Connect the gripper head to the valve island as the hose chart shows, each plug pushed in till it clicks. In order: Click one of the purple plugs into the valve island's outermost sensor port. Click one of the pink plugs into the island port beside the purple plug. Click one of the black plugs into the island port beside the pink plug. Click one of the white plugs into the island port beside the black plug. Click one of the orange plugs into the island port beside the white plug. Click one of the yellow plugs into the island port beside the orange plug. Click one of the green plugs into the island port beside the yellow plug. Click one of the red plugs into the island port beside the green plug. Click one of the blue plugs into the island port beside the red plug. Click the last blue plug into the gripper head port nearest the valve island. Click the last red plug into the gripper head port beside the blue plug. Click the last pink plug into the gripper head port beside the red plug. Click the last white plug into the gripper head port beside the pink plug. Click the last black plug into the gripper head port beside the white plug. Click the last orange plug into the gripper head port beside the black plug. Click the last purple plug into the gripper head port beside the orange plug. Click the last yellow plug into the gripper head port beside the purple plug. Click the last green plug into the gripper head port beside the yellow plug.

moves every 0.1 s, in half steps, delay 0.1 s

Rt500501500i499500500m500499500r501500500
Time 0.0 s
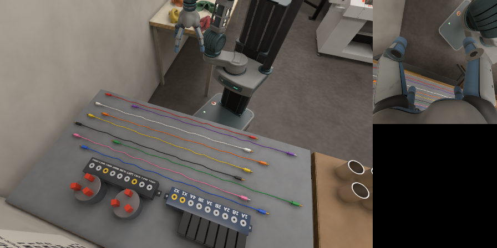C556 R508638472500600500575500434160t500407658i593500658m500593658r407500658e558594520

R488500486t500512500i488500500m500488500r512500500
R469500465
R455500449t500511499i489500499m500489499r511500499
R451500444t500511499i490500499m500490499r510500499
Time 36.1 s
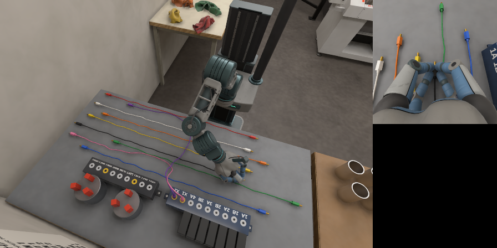C556 R563696313563574477426547452011t500488658i513500658m500519659r483500659e535610380

Rt500506500i494500500m500491498r510500498
Ri494500499m500489497r511500497
R500500500r511500497
R500498500t500501498i498500498m500491497r507500496
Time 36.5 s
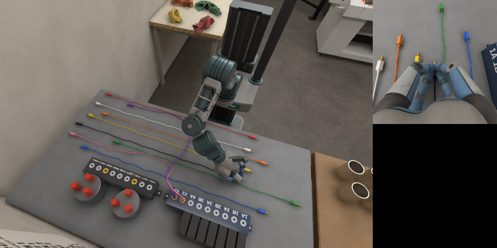C556 R563696313563574477426547452008t500490660i511500660m500518661r484500661e535610380

Rt500498498i501500498m500493496r505500495
Rt500497498i501500498m500492495r506500494
Rt500499499m500493495r505500495
Rm500493495r506500496
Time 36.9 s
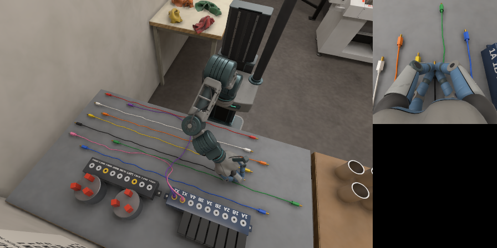C556 R563695313563574477426547451008t500488658i513500658m500515659r485500659e535610381

R500496500m500493495r507500496
R500490500m500492496r508500496
R500480500r509500496
R498472500m500491496
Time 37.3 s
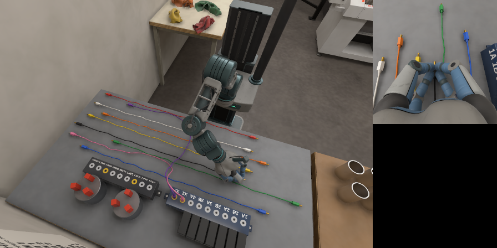C556 R563694313563574477426547452008t500488658i513500658m500515658r485500658e535609381

R496466501m500490496r510500496
R496464501r511500496
R498472502m500489496
Rm500489495r512500496
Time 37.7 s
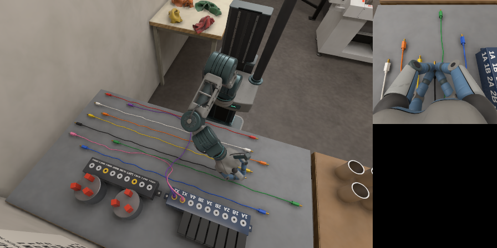C556 R562688313563574477426547452008t500488658i513500658m500515658r485500658e535608383

Rm500488495r512500495
Rm500488494r513500494
Rm500487494
Rm500486493r513500493
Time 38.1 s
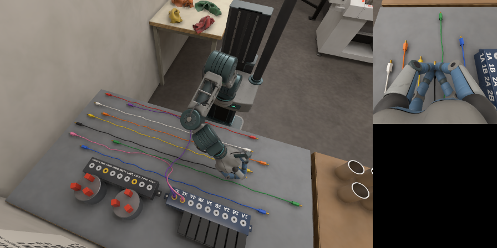C556 R562686313563574477426547452008t500488658i513500658m500515659r485500659e535608383

R492488497499496508500r514500493
R481474491497492518500m500485492r514500492
R470464485495486532500r515500492
R460460480493480546500m500484492
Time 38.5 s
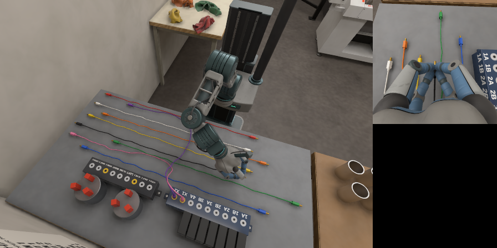C556 R560684312559578478425542449008t500488658i513500658m500515659r485500659e536607384

R459464478492476553500m500484491r515500492
R457468476492476555500r516500491
R457474476492476555500m500483491
R457478476492476555500m500483490r517500491
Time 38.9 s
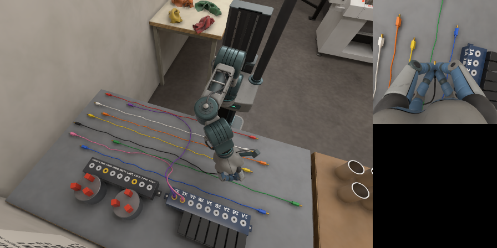C556 R549677307528594481426509434008t500488658i513500658m500515659r486500659e547603386

R459480476490476557500m500482490r517500490
R461484478489476559500
R459488478491476559500m500482490r518500490
R456492480491476559500m500481489
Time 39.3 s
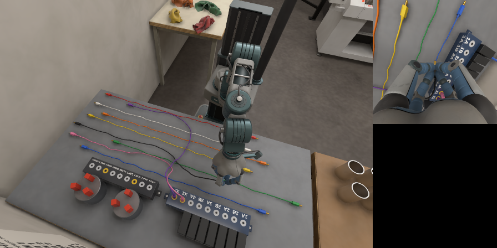C556 R540673302495597476441477422007t500488658i513500658m500514658r486500658e560600388

R457496478491478559500r519500489
R456498480491478559500m500481489
R455502477491476559500m500480489
R453506475491476559500m500480488r520500488
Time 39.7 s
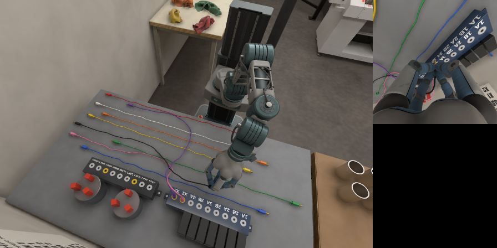C556 R530672297463586466469454417007t500488658i513500658m500514658r486500658e568601386

R453514475491476559500
R455520475492478555500m500479488r521500488
R459524478494482544500
R466530481496488530500m500479487r521500487
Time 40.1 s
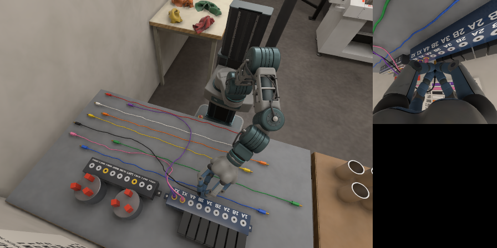C556 R520674292442567455500444417007t500488658i513500658m500514658r486500658e570602384

R476532486497494518500m500478487r522500487
R483530489
R491520495
Rm500477486r523500486
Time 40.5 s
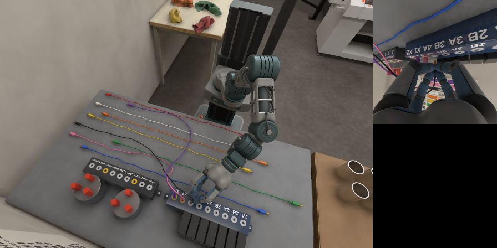C556 R514680288435558450512444418007t500488658i513500658m500514658r486500658e570607378

hold
Rm500476486r524500486
Rm500476485r524500485
R500502502
R498506502498500502500m500475485r525500485
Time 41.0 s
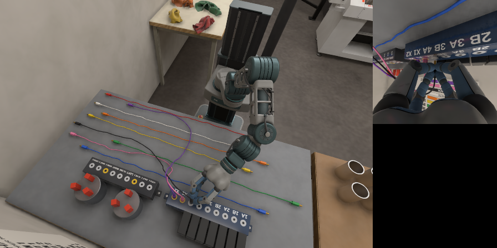C556 R514681288435558450512444418007t500488658i513500658m500514658r486500658e569607377

R498510502495500503500
R498510502m500474484r526500484
R500506500
R500504500
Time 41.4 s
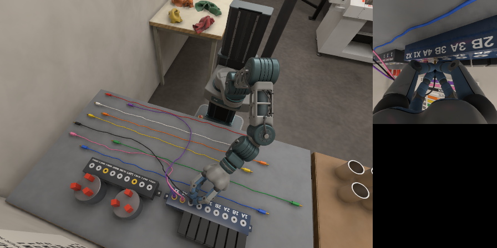C556 R514683288434556449513442420007t500488658i513500658m500514658r486500658e570607377

R500504500m500473483r527500483
R500506500
hold
R500504500m500472482r528500482
